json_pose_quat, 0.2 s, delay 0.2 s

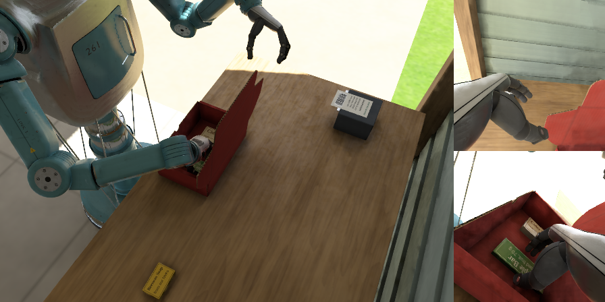R 450 -84 808, 0 0 -100, 2 100 0, 50, tips 15 14 124, 21 79 125, 4 80 126. L 530 191 1024, 19 -72 -67, -97 -25 0, 66, tips 15 -6 124, 21 -87 125, 4 -88 125. Base. Camera 784 -575 1689, -26 52 -81, 90 43 0
{"right": {"position": [0.450, -0.084, 0.808], "rotation": [0.001, 0.012, 1.000, 0.002], "gripper": 0.050, "thumb": [0.015, 0.014, 0.124], "index": [0.021, 0.079, 0.125], "middle": [0.004, 0.080, 0.126]}, "left": {"position": [0.530, 0.191, 1.024], "rotation": [0.247, 0.724, -0.559, 0.321], "gripper": 0.066, "thumb": [0.015, -0.006, 0.124], "index": [0.021, -0.087, 0.125], "middle": [0.004, -0.088, 0.125]}, "base": [0.000, 0.000, 0.000]}

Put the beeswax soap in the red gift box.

{"right": {"position": [0.451, -0.088, 0.873], "rotation": [0.012, 0.012, 1.000, 0.000], "gripper": 0.051, "thumb": [0.015, 0.013, 0.124]}, "left": {"middle": [0.004, -0.087, 0.125]}}
